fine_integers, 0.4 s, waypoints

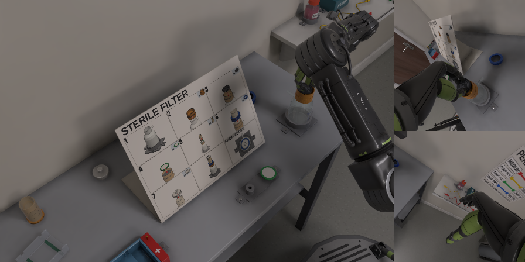R 520 -246 1111, 0 1 -100, 97 25 0, 96, tips 15 -12 123, 21 106 124, 4 106 125, -13 107 122, -28 104 102. L 479 124 968, 1 6 -100, -3 -100 -6, 17, tips 15 -32 125, 24 -65 126, 6 -63 126, -10 -40 66, -22 -39 60. Base. Camera -211 759 1792, 60 -24 -76, -38 -93 0
52017,-24555,111124,-19193,-24805,-46,9600,1496,-1197,12309,2111,10565,12424,395,10618,12530,-1254,10668,12163,-2815,10435,10223,47850,12373,96820,-30805,461,-82,1676,1483,-3198,12455,2406,-6460,12588,601,-6288,12585,-981,-3988,6586,-2164,-3900,5959,0,0,0

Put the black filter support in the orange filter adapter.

52008,-24572,111130,-19196,-24806,-51,9600,1493,-1193,12310,2112,10562,12425,393,10616,12531,-1256,10666,12164,-2816,10434,10224,47789,11746,96651,-30809,468,-57,1646,1582,-3086,12473,2404,-6248,12562,642,-6284,12479,-987,-4003,6559,-2134,-3912,5915,-4,1,-5
